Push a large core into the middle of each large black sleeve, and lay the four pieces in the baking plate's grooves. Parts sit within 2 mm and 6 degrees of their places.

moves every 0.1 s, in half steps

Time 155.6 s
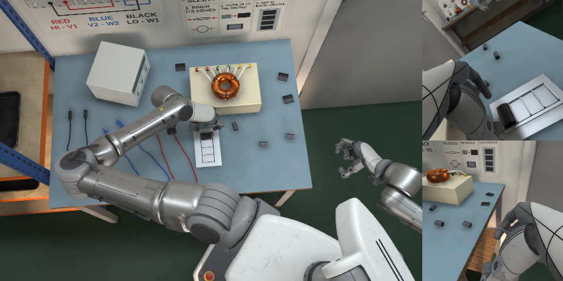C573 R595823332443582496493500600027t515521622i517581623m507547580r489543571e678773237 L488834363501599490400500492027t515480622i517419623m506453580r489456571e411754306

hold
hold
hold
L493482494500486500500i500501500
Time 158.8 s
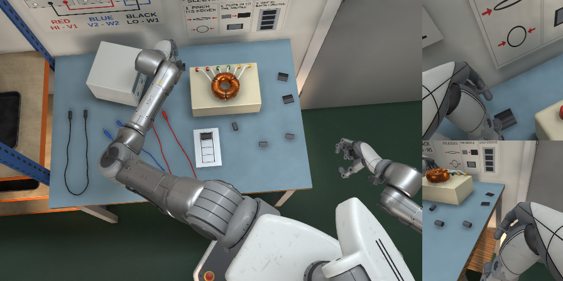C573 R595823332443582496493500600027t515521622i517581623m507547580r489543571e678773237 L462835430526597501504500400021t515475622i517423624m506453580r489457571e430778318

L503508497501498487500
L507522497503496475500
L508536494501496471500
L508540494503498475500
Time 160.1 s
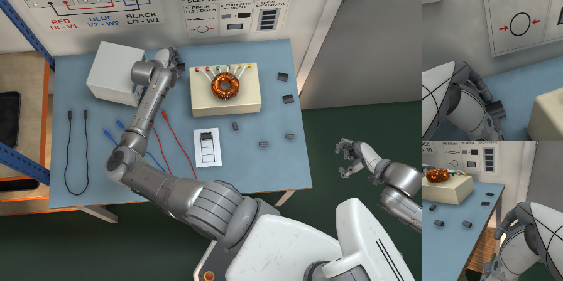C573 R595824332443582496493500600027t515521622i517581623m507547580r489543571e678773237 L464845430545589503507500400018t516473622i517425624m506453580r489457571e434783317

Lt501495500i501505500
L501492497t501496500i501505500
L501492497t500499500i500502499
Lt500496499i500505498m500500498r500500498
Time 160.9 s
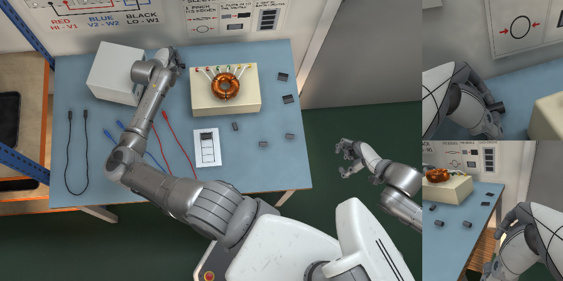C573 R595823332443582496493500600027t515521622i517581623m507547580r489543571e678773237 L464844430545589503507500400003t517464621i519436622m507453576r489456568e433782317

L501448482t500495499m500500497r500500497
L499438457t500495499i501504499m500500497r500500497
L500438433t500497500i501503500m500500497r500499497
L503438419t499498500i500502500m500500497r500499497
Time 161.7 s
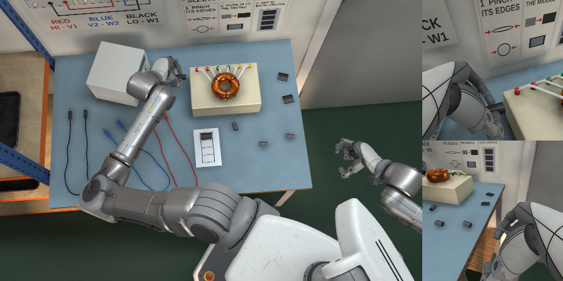C573 R595823332442582496493500600027t515521622i517581623m507547580r489543571e678773237 L468821406545589504507501400004t517464622i519435623m507453571r489455563e420777294

L561452433t500500499i500501500m500500504r500501504
L570456440i500501500m500500504r500501503
L577460446m500500503r500501502
L577462452t500499500i500501500m500500503r500500502
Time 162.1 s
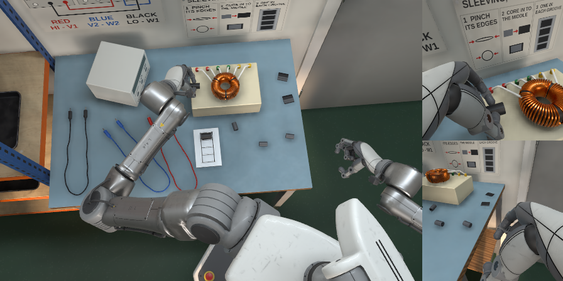C573 R595823332442582496493500600027t515521622i517581623m507547580r489543571e678773237 L481812394545589504507501400005t517465622i518435624m507453576r489456568e421780287

L575464457
L562472463t500498500i500501499
L548478471t500498500
L528486484
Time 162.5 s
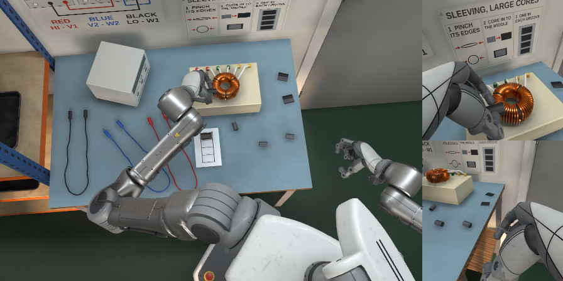C573 R595823332443582496493500600027t515521622i517581623m507547580r489543571e678773237 L494806387545589504507501400005t517465622i518434624m507453577r489456569e424784288

L510494493
Li500501500
L499498498500502500500m500500501r500500501
Lt500499500
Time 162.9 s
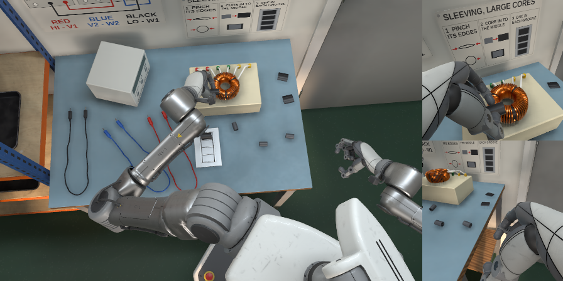C573 R595823332443582496493500600027t515521622i517581623m507547580r489543571e678773237 L495805386545589503507500400005t517465622i518434624m507453578r489456569e425784288

hold
hold
hold
L500498496m500500501
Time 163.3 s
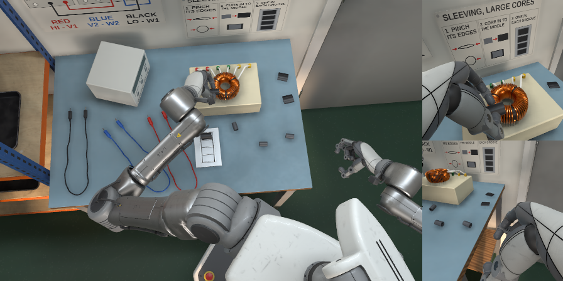C573 R595823332442582496493500600027t515521622i517581623m507547580r489543571e678773237 L495805386545589503506500400006t517465623i518434624m507453578r489456570e424784288

hold
L500498496
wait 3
B500498505
B499493512
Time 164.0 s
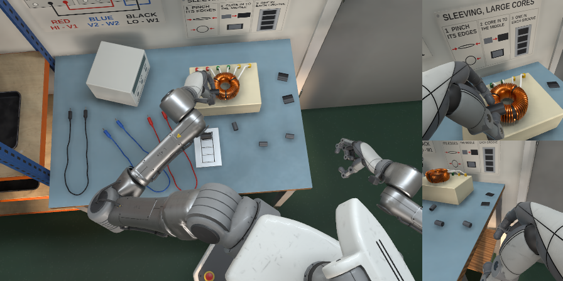C573 R595823332443582496493500600027t515521622i517581623m507547580r489543571e678773238 L495805386545589503507500400006t517465623i518434624m507453579r489456570e424784288

B498488521
B497482530
B496477539
B496473548
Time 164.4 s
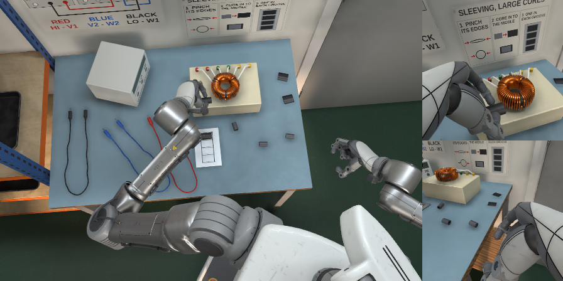C573 R592823332443582491485500599027t515521622i517581623m507547580r489543571e683773245 L488805377545589507515500401006t517465623i518434624m507453579r489456570e425784273

B496469555
B495465562
B495461568
B495458573
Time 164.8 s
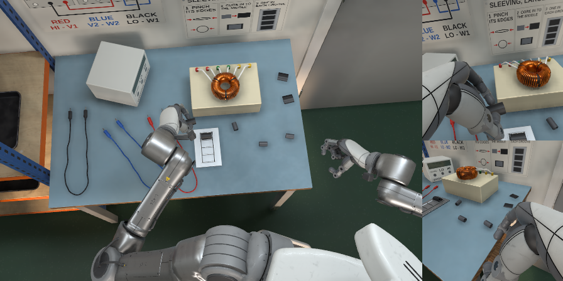C573 R585824331445582482468500595027t515521622i517581623m507547580r489543571e690773261 L474805357543589514532500405006t517465623i518434624m507453579r489456570e431784244

B494456578
B494454582
B495452584
B495451585
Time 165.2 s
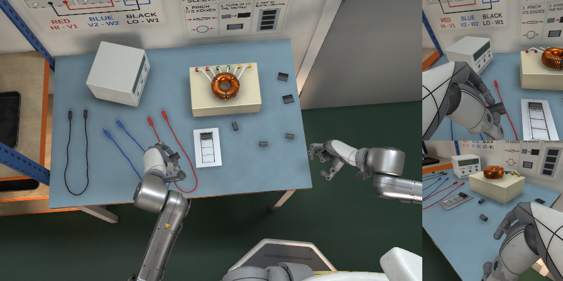C573 R576823327451582470447500585027t515521622i517581623m507547580r489543571e694773284 L463805327539589524553500415006t517465623i518434624m507453579r489456570e447784208

B494451586
Lr500500501 B494451586
B494451585
B495453582
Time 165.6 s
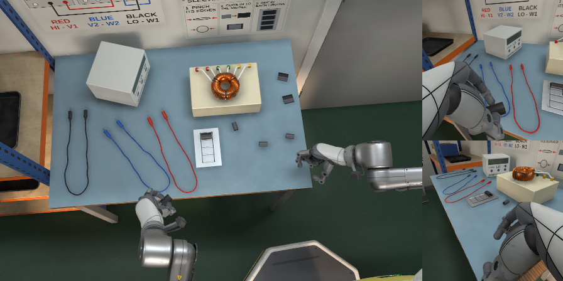C573 R568823322460582458428500569027t515521622i517581623m507547580r489543571e694773309 L458805294531589533572500431006t517465623i518434624m507453579r489456570e472784174

B495456578
B495458574
B495460569
B495464563
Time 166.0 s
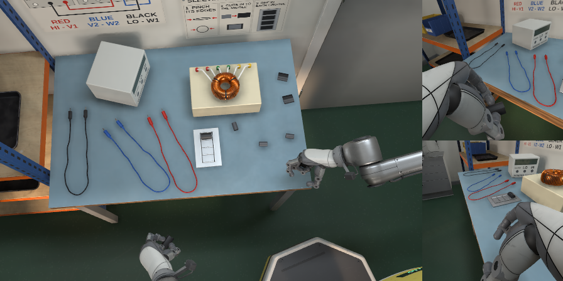C573 R563823316470582451414500552027t515521622i517581623m507547580r489543571e688773330 L461805265524589539585500448006t517465623i518434624m507453579r489456571e501784151

B496468556
B496473548
B496477540
B497482532
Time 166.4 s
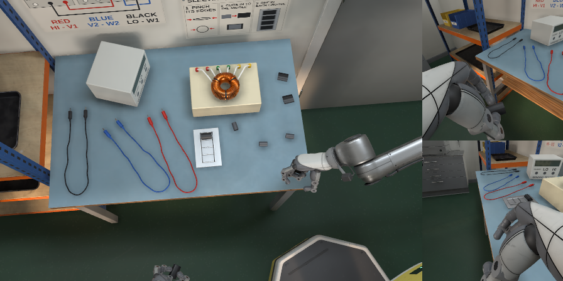C573 R560823311477582447408500540027t515521622i517581623m507547580r489543571e682773342 L467805247518589541591500460006t517465623i518434624m507453579r489456571e522784138

B498487523
B499492514
hold
hold
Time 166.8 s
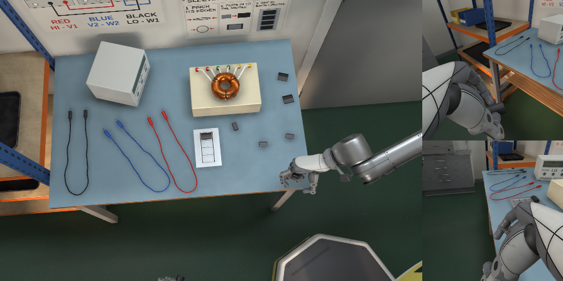C573 R559823309480582446406500534027t515521622i517581623m507547580r489543571e679773347 L470805240516589542594500465006t517465623i518434624m507453579r489456571e530784135

hold
hold
hold
hold
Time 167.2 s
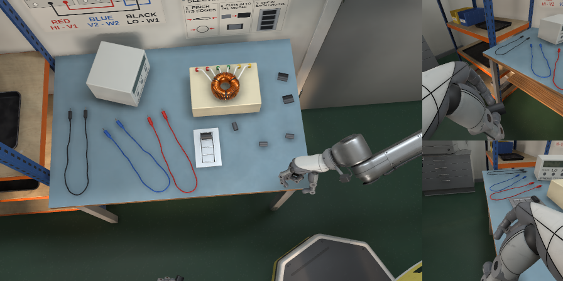C573 R559823309480582446406500535027t515521622i517581623m507547580r489543571e679773347 L469805240516589542594500465006t517465623i518434624m507453579r489456571e530784135

R502500499 L502500499
R502512499e498512501 L502510499e499514503
R502528499e498530501 L502528499e499530503
R502544499e500542500 L502544499e499544503
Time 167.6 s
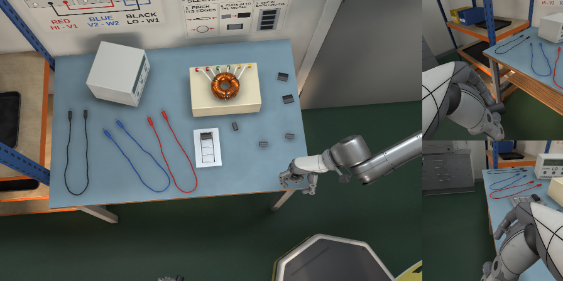C573 R559827309480582446406500535027t515521622i517581623m507547580r489543571e679776346 L469808240516589542594500465006t517465623i518434624m507453579r489456571e530787135

R502550499e499548498 L502550499e501548502
R502550499e499548498 L504550500e501548502
R502542499e500544500 L504542498e498546501
R502528499e500534504 L502526499e494538500
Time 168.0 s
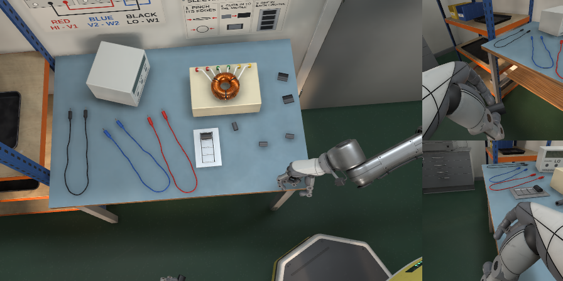C573 R559837309480582446406500535027t515521622i517581623m507547580r489543571e679786346 L469819240516589542594500465006t517465623i518434624m507453579r489456571e530796135

L502510499e492520501
hold
hold
hold
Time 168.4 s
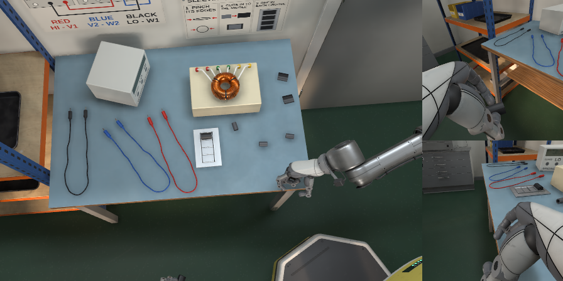C573 R559838309480582446406500535027t515521622i517581623m507547580r489543571e679788347 L469820240516589542594500465006t517465623i518434624m507453579r489456571e529799135

hold
R499494518500514500500t500502500i500498500 L521496528504502498500
R496488536500532500500t501505500i501495500 L540494559507502497500
R492484553502546499500 L555492583509502496500
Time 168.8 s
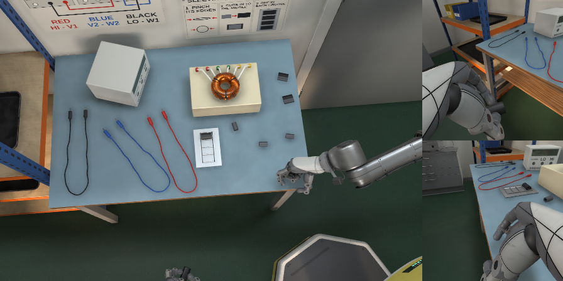C573 R558837314473582449412500548022t515524622i517577623m507547580r489543571e681791344 L474820248518588545593500464006t517465623i518434624m507453579r489456571e529802139

R489484561502554499500t501504500i501496500 L561494594509502496500
R489486566502558499500i500498500 L564496599512504497500
R487488566502560499500t500506499i500493498m500500498r500500498 L565502598513504495500
R487492566504560498500t500501500i500499500m500500501r500501500e471554452 L565506598513504495500
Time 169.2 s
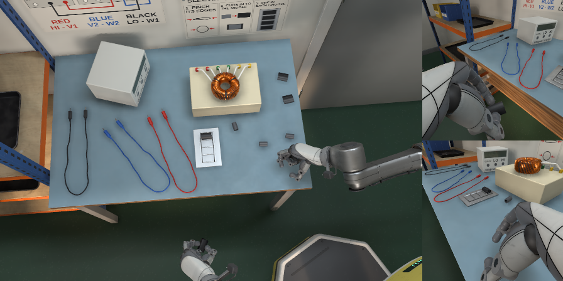C573 R554834327458582462434501575016t516528622i518573623m507547580r489543571e681803334 L486819266521584551593500462006t517465623i518434624m507453579r489456571e529813155

R486496565504560498500t500503500i500497500m499500500r500500499e459548454 L563510597511504495500
R484500565502560499500t500498501i500503501m500500501r500500501e451544456 L564514599511504495500
R484502565502560499500i500502501e441540458 L565516596511504495500
R486506560504556498500e436534462 L565520596511504495500
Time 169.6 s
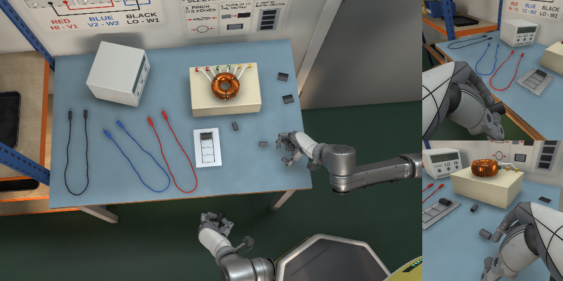C573 R550835343446583485475501597016t516528622i518574623m507547580r489544571e672812325 L501823289525578557591500460006t517465623i518434624m507453579r489456571e534823173

R487508551503550497500e437526468 L562524595513504495500
R487506542501542497500e444516476 L562530595513504495500
R492504532502532499500 L561534594511502495500
R496502517502518499500 L563536593511502495500
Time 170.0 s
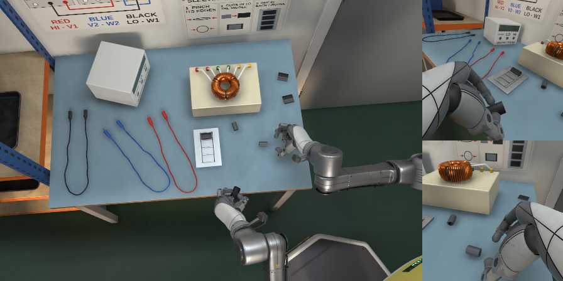C573 R548836352446584500501501600017t516527622i518574624m507547580r489544571e662816320 L513829310530573562591499457006t517465623i518434624m507453579r489456571e544829189

L561540589511502495500e532512556
L555542583512502497500e506502541
L545542570509502496500e487498531
L531540548507502497500e490498522
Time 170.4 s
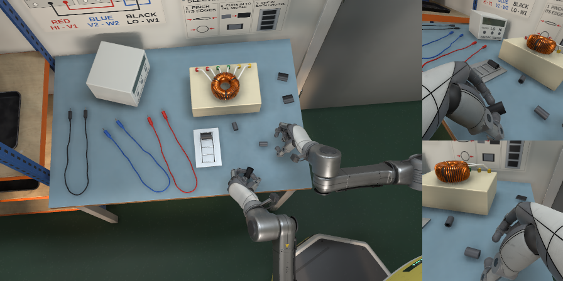C573 R548836352446584501502500600017t516527622i518574624m507547580r489544571e660816319 L524836326532568566590500456006t517465623i518434624m507453579r489456571e547830199

L517538525e489498511
L507522510e493498503
hold
L498500496
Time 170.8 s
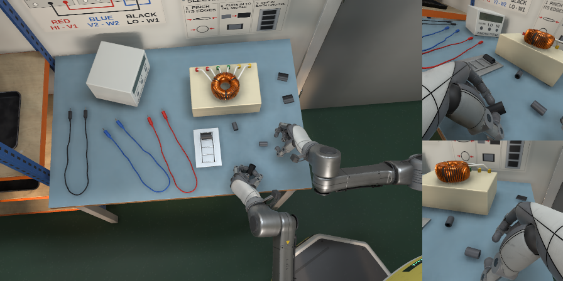C573 R548836352446584501502500600017t516527622i518574624m507547580r489544571e660816319 L526842329533567567590500456006t517465623i518434624m507453579r489456571e546830200

hold
hold
hold
L499500498
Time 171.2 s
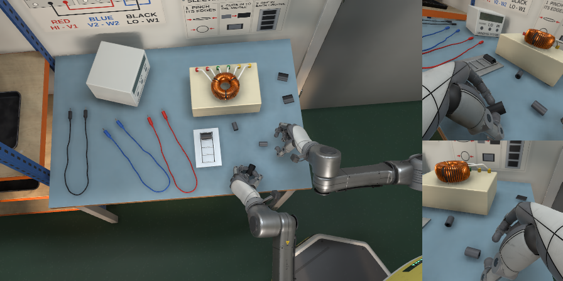C573 R548836352446584501502500600017t516527622i518574624m507547580r489544571e660816319 L526842329533567567590500456006t517465623i518434624m507453579r489456571e546830200

L497500497
hold
hold
hold
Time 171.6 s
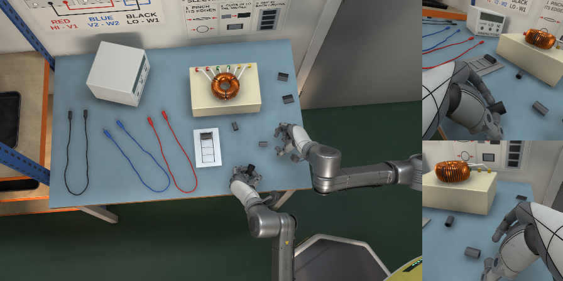C573 R548836352446584501502500600017t516527622i518574624m507547580r489544571e660816319 L525842329533567567590500456006t517466623i518434624m507453579r489456571e546830199

R481508501
R463518505500498500500
R458528504
R467534503
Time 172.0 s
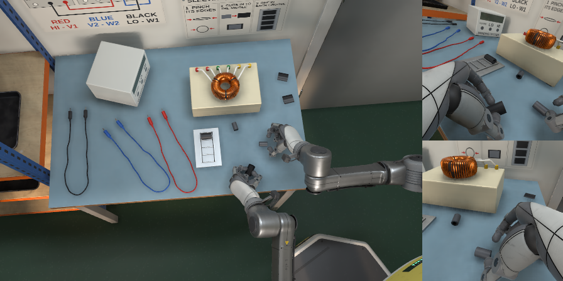C573 R541841353446584500501500600017t516527622i518574624m507547580r489544571e655816319 L525842329533567567590500456006t517466623i518434624m507453579r489456571e546830199

R481532501
R493526499501500502500e497500499
R501514497e503500503
Re501500502
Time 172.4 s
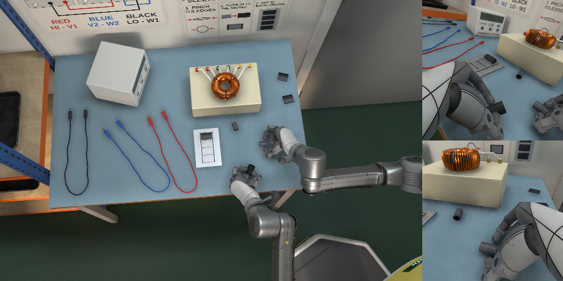C573 R539845353445584501501500600017t516527622i518574624m507547580r489544571e654816318 L525842329533567567590500456006t517466623i518434624m507453579r489456571e546830199

hold
hold
Ri499500500
hold
Rt500503500i500496500
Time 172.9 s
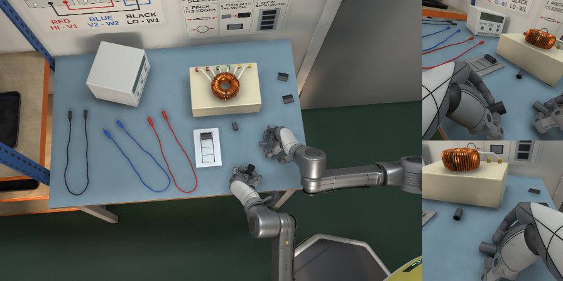C573 R539845353445584501501500600017t516528622i517574624m507547580r489544571e654817318 L525842329533567567590500456006t517466623i518434624m507453579r489456571e546830199

R502500499t501505500i501495500
hold
Rt501504500i501495500
Rt500504500i500495500
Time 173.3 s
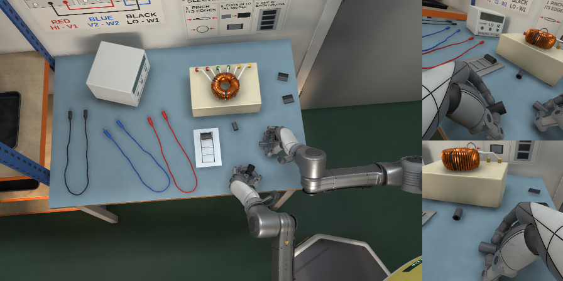C573 R539845353445584501501500600008t517533622i519568624m507547580r489544571e654817318 L525842329533567567590500456006t517466623i518434624m507453579r489456571e546830199

Rt501504500i500495500
Rt500504500i500495500
Rt500501500i500499500
R499482498499496498500t500503499i501496498m500500499r500500499
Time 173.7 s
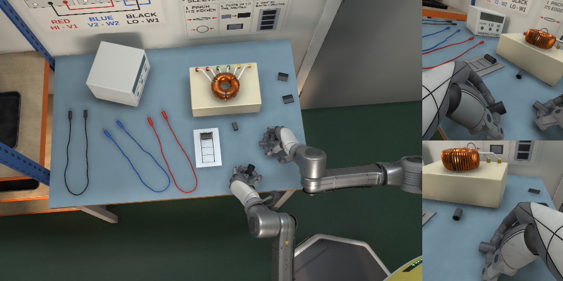C573 R539845353446584500501500600005t517535622i518566624m507547580r489544571e654817318 L525842329533567567590500456006t517466623i518434624m507453579r489456571e546830199

R499452498497490497500t500506498i501494497m500500496r500500497
R496428500491480493500t500507498i501492497
R492426497483466490500t500506498i501494497m500500496r500500497e495450565
R490434496478454490500t500505499i501495498m500500497r500500497e499438574
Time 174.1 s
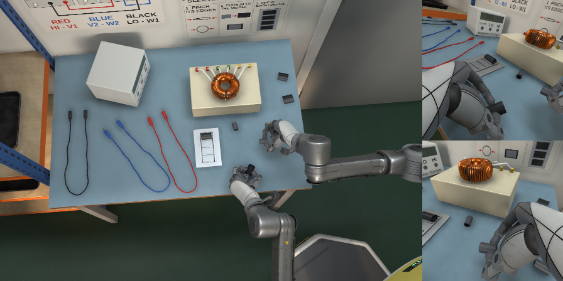C573 R538834353450586488487507599004t517536622i519565623m507547576r489544568e653811326 L525842329533567567590500456006t517466623i518434624m507453579r489456571e546830199

R490448496480448493500t500505498m500500497r500500497e505440569
R491464493483446501500t500506498i501494497m500500497r500500497e513448557
R490480491483448507500t500506498m500500497r500501497e518456547
R490494491486448513500t500507498i501493497m500500497r500501497
